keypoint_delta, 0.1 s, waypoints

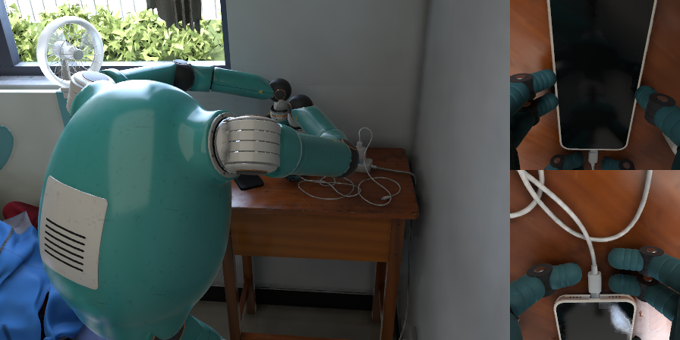R 94 840 1404, -2 100 -1, -86 -2 -51, 20, tips 0 -19 130, 12 18 131, -12 18 130. L 44 822 1494, 0 100 0, 88 0 47, 68, tips 0 44 145, 12 -41 146, -12 -40 146. Base. Camera 1585, -3 50 87, 100 5 0

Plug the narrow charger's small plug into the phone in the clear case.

R500501500489500494509500506t500507500i500495500m500495500 L502502499485501494511500506t500469493i500524495m500527494 B500500501
